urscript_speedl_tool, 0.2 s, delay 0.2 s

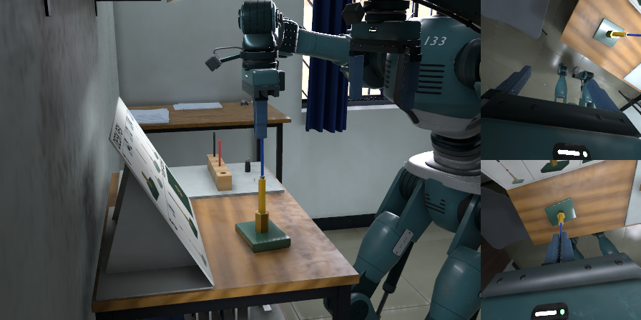R 36 214 958, 2 100 0, -19 0 98, 4. L 229 131 842, 0 100 0, -47 0 88, 110. Base. Camera 439, 0 27 96, 100 1 0

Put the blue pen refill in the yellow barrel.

speedl(in_tool([0.001, 0.000, 0.080, 0.00, 0.00, 0.00]), a=5) # right
rq_move(255) # right
speedl(in_tool([0.000, 0.000, 0.000, 0.00, 0.00, 0.00]), a=5) # left
rq_move(0) # left
set_base([0.000, 0.000, 0.00])
